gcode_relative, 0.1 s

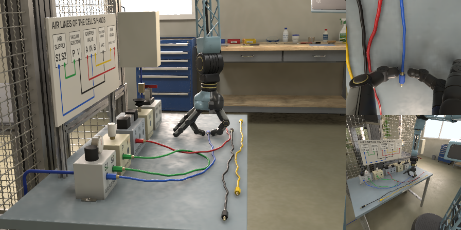R 523 -211 6, 3 0 -100, 98 -17 3, 18, tips 0 -22 158, 30 123 159, 0 20 160, -30 124 157. Base. Camera 874 1393 493, -13 -96 -24, -99 14 -2

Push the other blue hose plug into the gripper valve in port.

G91 G1 X0.0 Y0.0 Z0.0 A0.0 B0.0 C0.0 S15.8
M100 (thumb) 0.0 2.2 0.2
M100 (middle) 0.0 -2.7 0.5
